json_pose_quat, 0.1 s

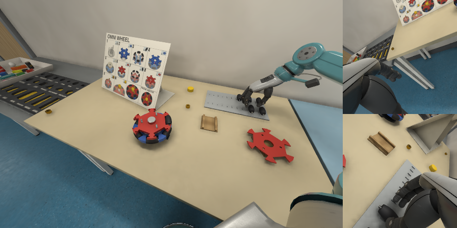R 437 -538 47, -9 -10 -99, 65 74 -14, 31, tips 15 24 124, 24 70 126, 6 70 125. L 313 440 173, 0 0 -100, -99 17 0, 96, tips 15 13 123, 24 -101 126, 6 -106 125. Base. Head -23 44. Camera 203 -32 382, 66 -27 -70, -38 -92 0
{"right": {"position": [0.437, -0.538, 0.047], "rotation": [0.026, -0.353, -0.933, 0.066], "gripper": 0.031, "thumb": [0.015, 0.024, 0.124], "index": [0.024, 0.070, 0.126], "middle": [0.006, 0.070, 0.125]}, "left": {"position": [0.313, 0.440, 0.173], "rotation": [0.000, 0.644, -0.765, -0.001], "gripper": 0.096, "thumb": [0.015, 0.013, 0.123], "index": [0.024, -0.101, 0.126], "middle": [0.006, -0.106, 0.125]}, "base": [0.000, 0.000, 0.000], "head": [-0.394, 0.773]}

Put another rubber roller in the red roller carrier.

{"right": {"position": [0.435, -0.539, 0.030], "rotation": [0.025, -0.353, -0.933, 0.065], "gripper": 0.032, "thumb": [0.015, 0.023, 0.124]}, "left": {"position": [0.314, 0.440, 0.173], "index": [0.024, -0.106, 0.124]}, "head": [-0.391, 0.773]}
